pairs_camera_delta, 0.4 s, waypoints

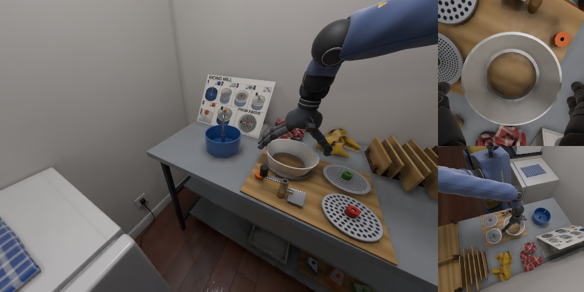R 285 19 573, 0 81 58, -97 -14 20, 152, tips 0 -119 156, 15 119 160, -15 119 160. Base. Head 15 35. Camera 428, 0 -82 -58

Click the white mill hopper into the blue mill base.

position x=-1 y=+14 z=+10 rotation rx=+0.1 ry=+0.0 rz=+0.0 thumb thumb_x=+0 thumb_y=+0 thumb_z=+0 index index_x=+0 index_y=+0 index_z=+0 middle middle_x=+0 middle_y=+0 middle_z=+0 | base forward=+0 left=+0 turn_left=+0.0
